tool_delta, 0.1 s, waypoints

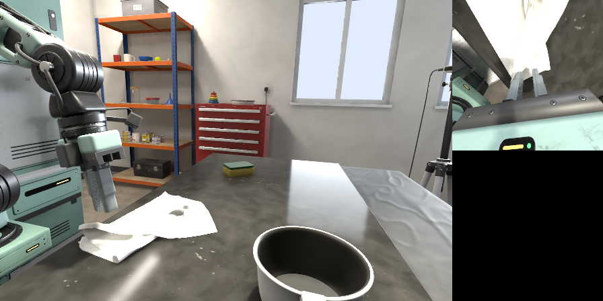R -206 181 388, 19 98 -5, 83 -19 -53, 20. Camera 253, 0 21 98, 100 -2 0

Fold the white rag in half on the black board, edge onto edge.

R550549513508496532503
